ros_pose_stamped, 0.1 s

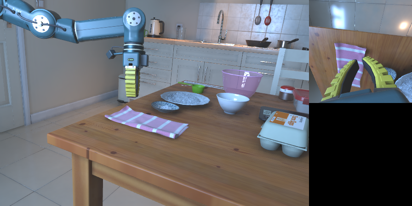R 384 111 57, 12 -15 -98, -34 92 -18, 13. Base. Camera 789 -528 263, -43 85 -29, 88 47 7
pose: {position: {x: 0.3845, y: 0.1114, z: 0.0565}, orientation: {x: -0.178, y: 0.979, z: -0.084, w: 0.047}}
gripper: {position: 0.0131}
base: {forward: 0.0000, left: 0.0000, turn_left: 0.000}

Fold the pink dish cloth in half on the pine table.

pose: {position: {x: 0.4163, y: 0.0961, z: 0.0545}, orientation: {x: -0.068, y: 0.995, z: -0.047, w: 0.051}}
gripper: {position: 0.0071}
base: {forward: 0.0000, left: -0.0001, turn_left: 0.000}
